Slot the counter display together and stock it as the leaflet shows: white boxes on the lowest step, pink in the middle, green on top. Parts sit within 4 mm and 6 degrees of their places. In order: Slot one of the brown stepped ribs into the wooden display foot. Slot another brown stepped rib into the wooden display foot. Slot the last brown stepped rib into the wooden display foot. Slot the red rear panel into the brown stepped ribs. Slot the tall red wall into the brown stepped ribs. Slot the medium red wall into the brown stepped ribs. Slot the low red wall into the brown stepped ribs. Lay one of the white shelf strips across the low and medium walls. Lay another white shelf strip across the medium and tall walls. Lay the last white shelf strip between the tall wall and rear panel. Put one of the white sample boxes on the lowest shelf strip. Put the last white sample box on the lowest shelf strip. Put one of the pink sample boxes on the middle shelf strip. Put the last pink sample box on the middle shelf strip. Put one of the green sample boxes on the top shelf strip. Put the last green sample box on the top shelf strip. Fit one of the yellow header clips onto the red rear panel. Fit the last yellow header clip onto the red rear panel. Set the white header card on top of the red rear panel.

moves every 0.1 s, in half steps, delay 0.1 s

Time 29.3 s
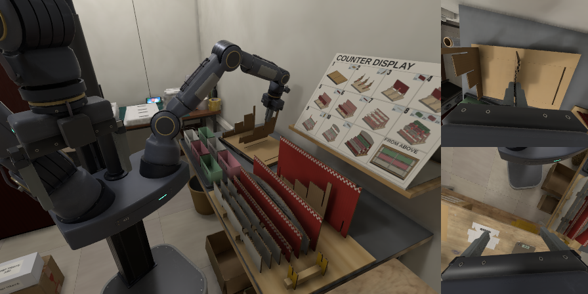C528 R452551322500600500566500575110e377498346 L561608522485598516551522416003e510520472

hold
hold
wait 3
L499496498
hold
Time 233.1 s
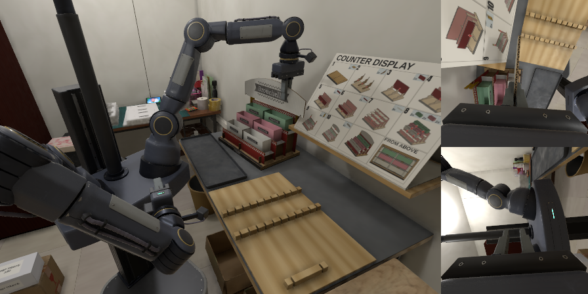C528 R456594381464500593500600500022e427536316 L565558462501600502413502451003e487504473

L528502607500498498500e526520519
L528506605500498498500e533526518
L530510608500496498500
L530514606
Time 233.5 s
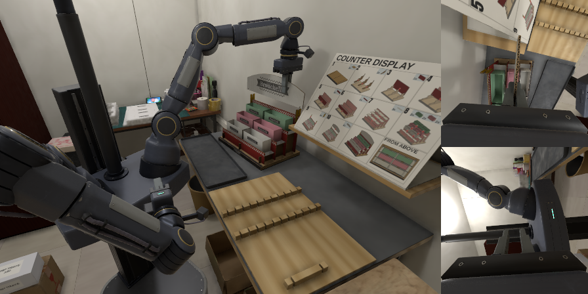C528 R456595381464500593500600500022e427536316 L571559485501600502414502450003e494509477

L530518606500498498500
L529524604
L525526586
L520524564500500498500
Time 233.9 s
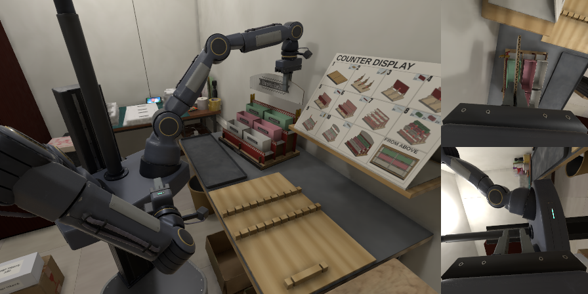C528 R456595381464500593500600500022e427536316 L578563506502600502414503448003e504519483

L512524538
L503526513
L498516500
L496504499
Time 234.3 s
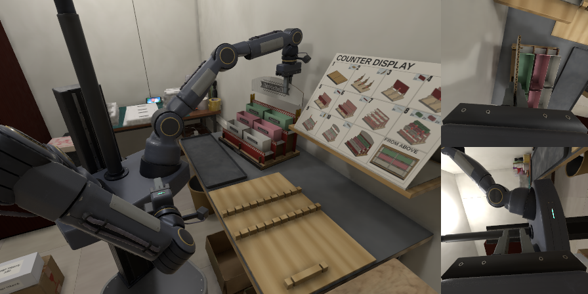C528 R456595381464500593500600500022e427536316 L581569513502600502414503449003e506523485

hold
hold
L495500503498500500500
L492502506
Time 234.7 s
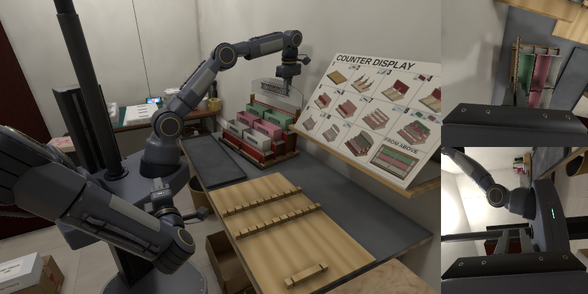C528 R456595381464500593500600500022e427536316 L580569513503600502414503448003e506523485

L492510506
L496516501
L498518500498500501500
L498516501497500503500
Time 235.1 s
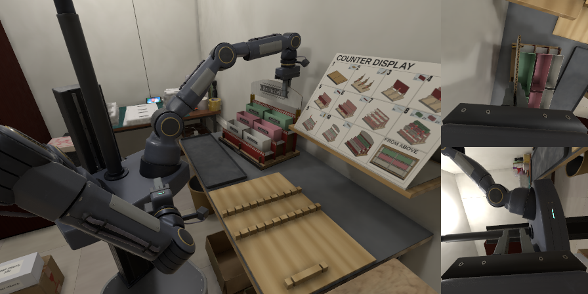C528 R456595381464500593500600500022e427536316 L580573514502600501414502448003e506523486

L498520501
L498522501
L496520499
L496516499
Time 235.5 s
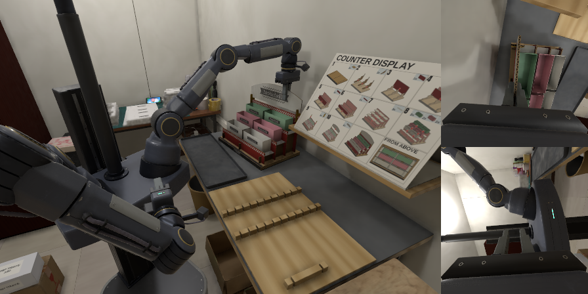C528 R456595381464500593500600500022e427536316 L580577514501600500414501448003e506524487

L496512499
L496508501
hold
L498500500
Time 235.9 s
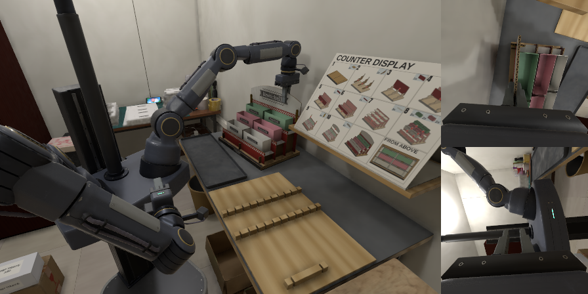C528 R456594381464500593500600500022e427536316 L580579514501600500414501448003e506524487

hold
hold
L496500499498500500530
hold
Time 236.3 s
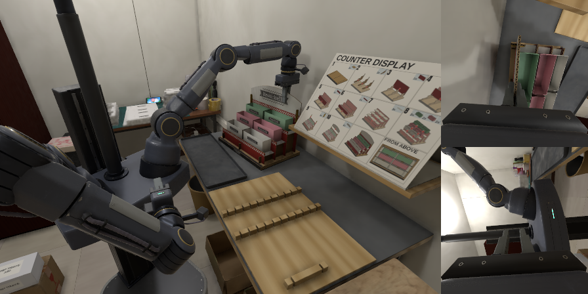C528 R456595381464500593500600500022e427536316 L580579514501600500414501448003e506524487

hold
hold
hold
hold
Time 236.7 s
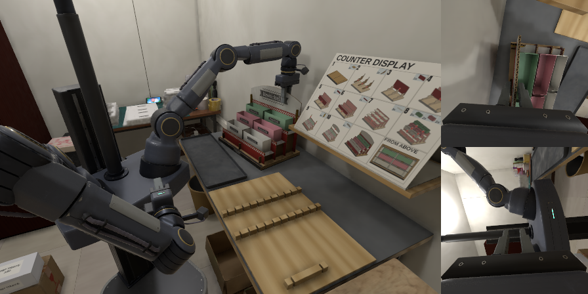C528 R456595381464500593500600500022e427536316 L580580514501600500414500448030e506524487

hold
hold
hold
hold
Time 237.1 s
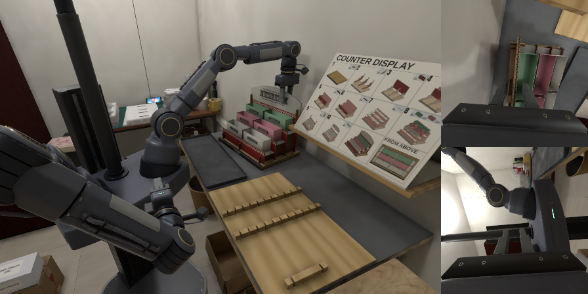C528 R456594381464500593500600500022e427536316 L580580514501600500414500448033e506524487

hold
hold
L496498499
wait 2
L496476499
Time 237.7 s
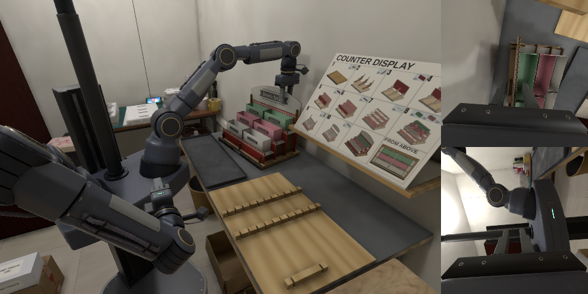C528 R456595381464500593500600500022e427536316 L580580514501600500414501448033e506524487

L496452499
L496436499
L496434499500500500504
L491440494
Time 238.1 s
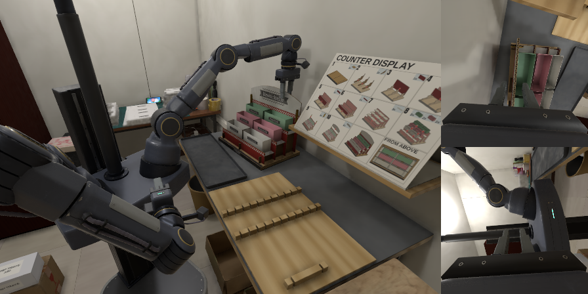C528 R456595381464500593500600500022e427536316 L580570514501600500414501448033e508525486

L480446487500500500514
L459442476
L436442460500500500527
L422456448
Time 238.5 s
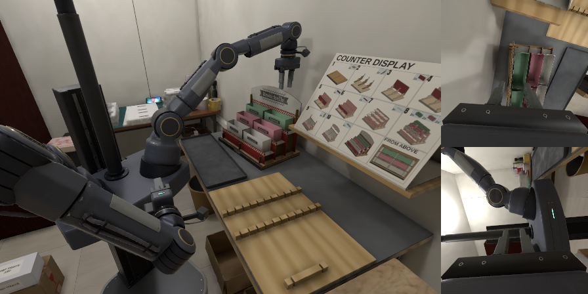C528 R457595381464500593500600500022e427536316 L575559510501600500414501448054e500516483

L415478445500500500505
L413500444
L410512446
L426516458
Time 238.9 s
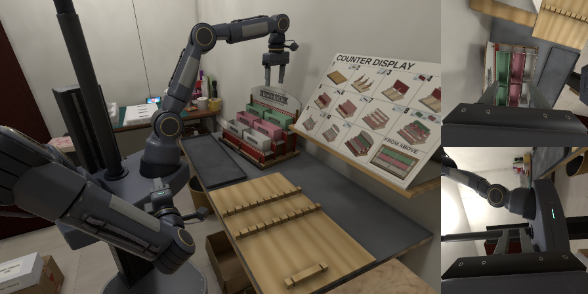C528 R456595381464500593500600500022e427536316 L558556499501600500414501448066e479501476

L446514469
L469508482
hold
hold
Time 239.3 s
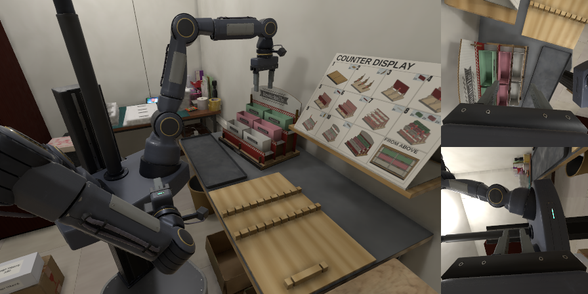C528 R456595381464500593500600500022e427536316 L549558493501600500414501448066e472498474

hold
hold
hold
hold
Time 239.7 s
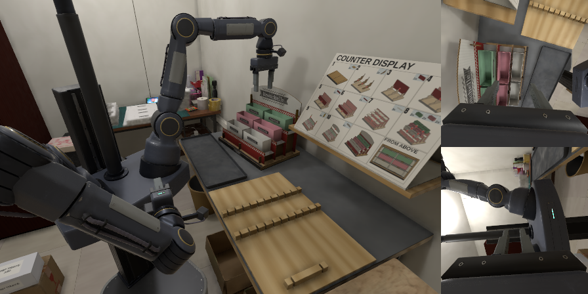C528 R456595381464500593500600500022e427536316 L549558493501600500414501448066e472498474

hold
hold
hold
hold
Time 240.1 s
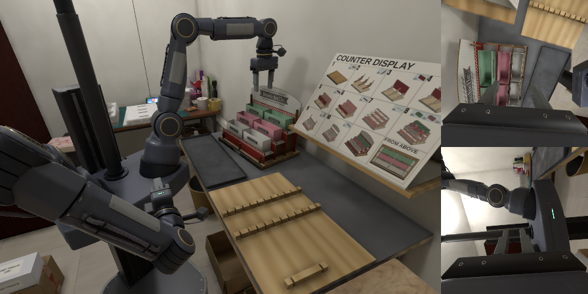C528 R456595381464500593500600500022e427536316 L549558493501600500414501448066e472498474

hold
hold
hold
hold
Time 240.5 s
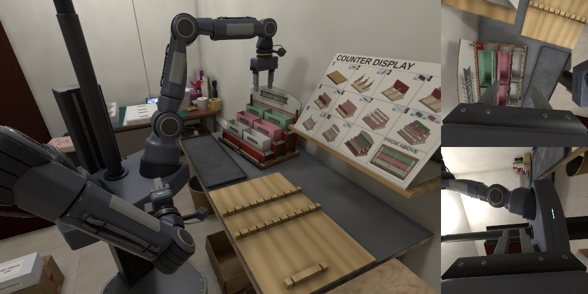C528 R456595381464500593500600500022e427536316 L549558493501600500414501448066e472498474

done
